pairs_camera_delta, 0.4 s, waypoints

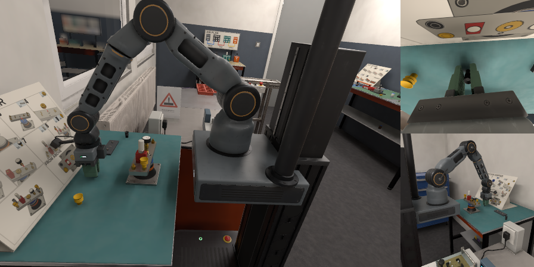R -357 124 705, -10 89 44, -15 -45 88, 15. Base. Camera 480, 10 -89 -44

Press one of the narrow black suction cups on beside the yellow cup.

position x=+2 y=-18 z=-9 grip=-3 | base forward=+0 left=+0 turn_left=+0.0
